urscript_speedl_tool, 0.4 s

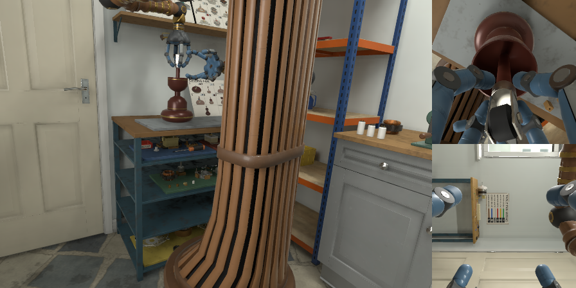R -104 -65 1396, -69 0 -73, -51 -71 48, 140, tips 0 -80 179, 80 0 179, 0 80 179, -80 0 179. L -219 -68 1559, 0 100 0, -38 0 93, 38, tips 0 29 179, 29 0 179, 0 -29 179, -28 0 178. Base. Camera 1123, 1 24 97, 100 -6 0

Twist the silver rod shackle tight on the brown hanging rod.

speedl(in_tool([0.000, 0.000, 0.000, 0.00, 0.00, 0.00]), a=5) # right
rq_move(72) # right
set_thumb([0.000, 0.000, 0.000]) # right
set_index([0.000, 0.000, 0.000]) # right
set_middle([0.000, 0.000, 0.000]) # right
set_ring([0.000, 0.000, 0.000]) # right
speedl(in_tool([0.000, -0.003, 0.003, 0.00, 0.00, -1.76]), a=5) # left
rq_move(205) # left
set_thumb([0.000, 0.000, 0.000]) # left
set_index([0.000, 0.000, 0.000]) # left
set_middle([0.000, 0.000, 0.000]) # left
set_ring([0.000, 0.000, 0.000]) # left
set_base([0.000, 0.000, 0.000])
